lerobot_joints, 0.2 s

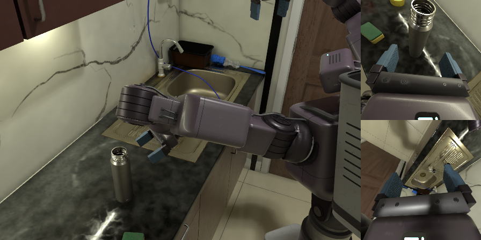R joints 134 34 -58 78 -56 115 -92, 453 72 594, 0 0 -100, 0 100 0, 94. L joints 102 94 -122 131 -125 115 157, 410 523 176, -14 90 -41, 99 15 0, 94. Torso joints 220. Camera -464 730 893, 78 -30 -55, -35 -94 1
{"right_j1.pos": 133.7, "right_j2.pos": 33.6, "right_j3.pos": -57.9, "right_j4.pos": 78.0, "right_j5.pos": -56.1, "right_j6.pos": 115.4, "right_j7.pos": -92.0, "right_grip.pos": 100, "left_j1.pos": 102.3, "left_j2.pos": 93.8, "left_j3.pos": -121.6, "left_j4.pos": 130.8, "left_j5.pos": -125.1, "left_j6.pos": 115.0, "left_j7.pos": 157.5, "left_grip.pos": 100, "t1.pos": 219.9}

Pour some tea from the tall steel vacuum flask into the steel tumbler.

{"right_j1.pos": 133.7, "right_j2.pos": 33.6, "right_j3.pos": -57.9, "right_j4.pos": 78.0, "right_j5.pos": -56.1, "right_j6.pos": 115.4, "right_j7.pos": -92.0, "right_grip.pos": 100, "left_j1.pos": 102.3, "left_j2.pos": 93.9, "left_j3.pos": -121.5, "left_j4.pos": 130.9, "left_j5.pos": -125.2, "left_j6.pos": 115.0, "left_j7.pos": 157.5, "left_grip.pos": 100, "t1.pos": 219.8}
